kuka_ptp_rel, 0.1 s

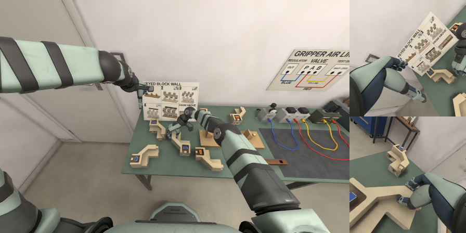R joints 85 -5 20 33 -35 -58 -53, 535 21 77, -26 -1 -97, -4 100 0, 21, tips 14 21 105, 18 55 105, 4 54 105, -10 53 102. L joints 157 15 29 106 34 -16 -7, 540 156 385, 0 0 -100, -100 0 0, 81, tips 13 10 103, 18 -89 104, 3 -89 105, -11 -90 102. Torso joints 797. Base. Camera 135 3 728, 66 1 -75, 2 -100 0

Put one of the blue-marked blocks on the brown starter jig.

R: PTP_REL {A1 1.61, A2 0.17, A3 -0.44, A4 1.80, A5 -0.66, A6 0.58, A7 0.73}
R: GRIP(6.2)
